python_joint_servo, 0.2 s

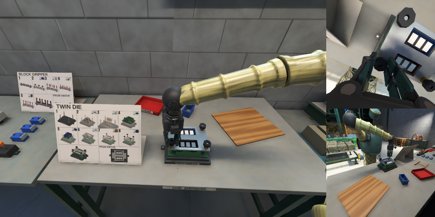R joints 117 35 64 126 -77 -70 -103, 560 -47 142, 0 0 -100, 12 -99 0, 31. Torso joints 638. Base. Camera 137 -2 659, 79 -1 -62, -1 -100 0
arm.servo_j([2.040, 0.610, 1.117, 2.199, -1.351, -1.219, -1.804])
arm.gripper.move(0.031)
torso.move(0.638)
base.move(0.000, 0.000, 0.000)

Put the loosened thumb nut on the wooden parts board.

arm.servo_j([2.028, 0.615, 1.135, 2.197, -1.353, -1.235, -2.056])
arm.gripper.move(0.020)
